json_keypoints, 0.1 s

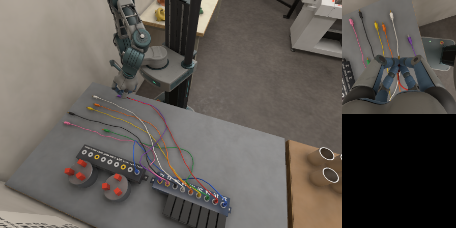R 401 92 139, 17 -37 -91, -75 55 -36, 8, tips 0 -12 157, 13 0 158, 0 14 159, -14 0 159. Base. Camera 672 662 806, -42 -36 -83, -67 74 2
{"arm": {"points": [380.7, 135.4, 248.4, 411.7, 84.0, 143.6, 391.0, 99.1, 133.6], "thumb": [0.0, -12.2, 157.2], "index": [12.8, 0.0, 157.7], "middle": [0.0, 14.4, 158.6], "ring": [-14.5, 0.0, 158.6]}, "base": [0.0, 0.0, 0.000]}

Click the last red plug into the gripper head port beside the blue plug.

{"arm": {"points": [424.3, 144.2, 256.2, 454.1, 121.3, 141.8, 440.6, 135.4, 137.2], "thumb": [0.0, -12.1, 157.1], "index": [12.2, 0.0, 157.0], "middle": [0.0, -9.1, 144.1], "ring": [9.4, 0.0, 144.7]}, "base": [-0.1, 0.0, 0.000]}
